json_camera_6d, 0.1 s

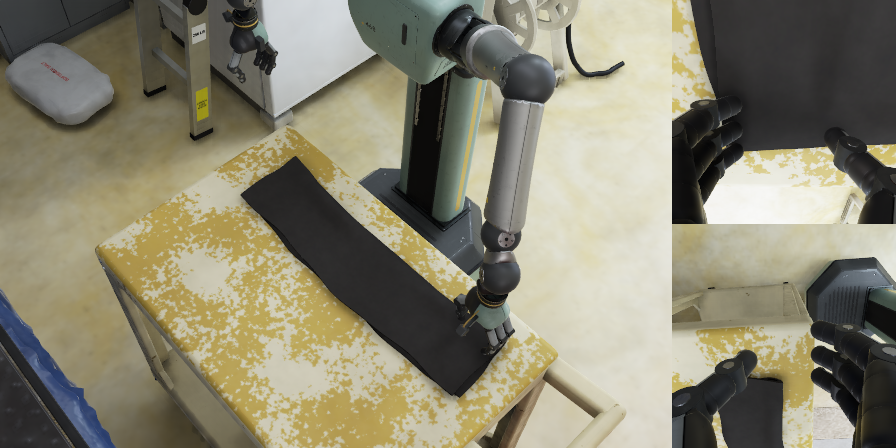R -207 -380 1926, 1 59 81, 74 -55 39, 45, tips 0 -32 145, 23 31 147, 0 31 147, -23 31 147. L 302 224 1659, -3 56 83, -67 -63 39, 69, tips 0 44 144, 23 -43 147, 0 -43 146, -23 -43 146. Camera 2355, -1 -59 -81
{"right": {"position": [-0.207, -0.380, 1.926], "rotation": [-0.673, -0.592, 0.443, 0.739, -0.550, 0.389], "gripper": 0.045, "thumb": [0.000, -0.032, 0.145], "index": [0.023, 0.031, 0.147], "middle": [0.000, 0.031, 0.147], "ring": [-0.023, 0.031, 0.147]}, "left": {"position": [0.302, 0.224, 1.659], "rotation": [-0.740, 0.545, -0.394, -0.672, -0.627, 0.394], "gripper": 0.069, "thumb": [0.000, 0.044, 0.144], "index": [0.023, -0.043, 0.147], "middle": [0.000, -0.043, 0.146], "ring": [-0.023, -0.043, 0.146]}}

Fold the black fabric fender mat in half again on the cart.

{"right": {"position": [-0.207, -0.380, 1.926], "rotation": [-0.674, -0.592, 0.443, 0.739, -0.550, 0.389], "gripper": 0.046, "thumb": [0.000, -0.032, 0.145], "index": [0.023, 0.031, 0.147], "middle": [0.000, 0.031, 0.147], "ring": [-0.023, 0.030, 0.147]}, "left": {"position": [0.297, 0.237, 1.633], "rotation": [-0.740, 0.545, -0.394, -0.672, -0.627, 0.394], "gripper": 0.070, "thumb": [0.000, 0.044, 0.144], "index": [0.023, -0.043, 0.147], "middle": [0.000, -0.043, 0.146], "ring": [-0.023, -0.043, 0.146]}}
